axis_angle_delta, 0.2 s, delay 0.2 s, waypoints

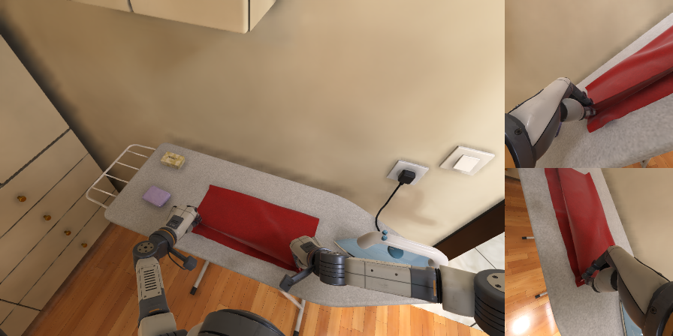R 345 124 910, -5 -14 -99, 74 66 -13, 0, tips 9 44 123, 19 49 125, 7 45 63, -10 43 56, -22 42 51. L 356 467 914, 42 0 -91, -91 0 -42, 0, tips 14 -43 126, 21 -53 127, 4 -50 126, -12 -47 122, -27 -49 109. Camera 73 179 1664, 58 21 -79, 35 -94 1

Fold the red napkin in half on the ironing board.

right position: 0.1 1.1 -1.1; rotation: -0.93 -0.33 -0.19 0.1; thumb: 0.8 1.1 -0.5; index: 0.0 -1.4 -0.6; middle: 0.0 0.0 0.0; ring: 0.0 0.0 0.0; little: 0.1 -0.1 0.1
left position: -0.4 1.0 -1.0; rotation: 0.07 1.00 0.00 2.2; thumb: 0.2 -1.9 -0.7; index: -0.1 1.3 -0.5; middle: 0.1 0.5 -0.3; ring: 0.0 -0.1 0.0; little: 0.0 0.0 0.0
